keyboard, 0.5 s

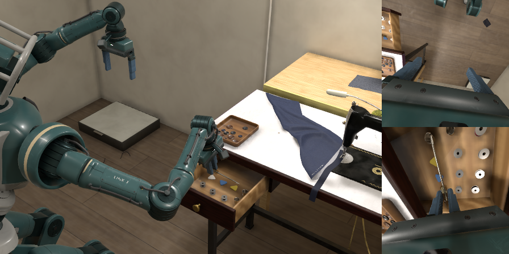R 60 970 1243, 16 97 19, -60 25 -76, 14. L -257 701 1456, 0 100 0, -79 0 61, 110. Camera 1045, -1 54 84, 100 1 0

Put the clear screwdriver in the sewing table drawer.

R> d3 f44 w2 x14
